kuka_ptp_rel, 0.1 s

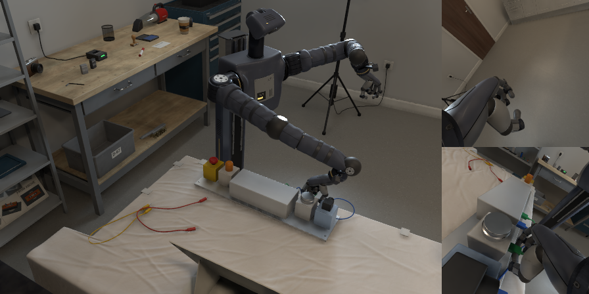R joints 81 -2 -110 24 -79 113 13, 583 -164 32, 4 -20 -98, -96 -29 2, 4, tips 17 33 106, 18 59 108, 7 45 63, -10 43 56, -22 41 51. L joints 112 71 -92 124 76 -111 120, 444 359 268, 9 -16 -98, -32 -94 13, 16, tips 17 -25 107, 17 -69 108, 6 -43 74, -10 -40 66, -21 -39 59. Torso joints 597. Base. Camera 1278 -1197 1081, -65 53 -55, 63 78 0

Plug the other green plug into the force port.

R: PTP_REL {A1 -0.80, A2 -1.70, A3 -0.55, A4 -4.86, A5 -0.48, A6 0.70, A7 -2.25}
R: GRIP(0.0)
L: PTP_REL {A1 0.00, A2 -0.10, A3 0.00, A4 -0.02, A5 0.02, A6 -0.04, A7 0.07}
L: GRIP(16.1)
